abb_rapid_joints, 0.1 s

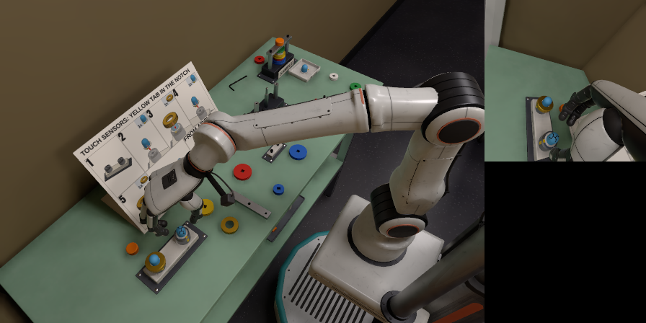R joints -32 -1 109 7 45 -42, 496 344 972, -1 -1 -100, 63 77 -1, 54, tips 21 29 176, 34 104 178, 9 104 178, -14 57 94, -30 56 84. Torso joints 383. Camera 134 556 1749, 35 -47 -81, -82 -57 -2
MoveAbsJ [-31.5,-1.0,109.4,7.1,44.5,-41.8], vmax, fine, tool0;
g_MoveTo 53.8;
Set_thumb [21.2,29.1,176.4];
Set_index [33.7,103.9,177.9];
Set_middle [9.4,104.5,178.1];
Set_ring [-14.0,56.7,93.9];
Set_little [-30.0,55.6,84.3];
Set_torso [383.3];

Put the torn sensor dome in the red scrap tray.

MoveAbsJ [-31.7,-0.7,110.2,7.7,42.6,-41.1], vmax, fine, tool0;
g_MoveTo 53.9;
Set_thumb [21.0,29.1,176.5];
Set_index [33.7,104.2,177.9];
Set_middle [9.4,104.6,178.1];
Set_ring [-14.2,56.8,93.1];
Set_little [-30.1,55.5,84.0];
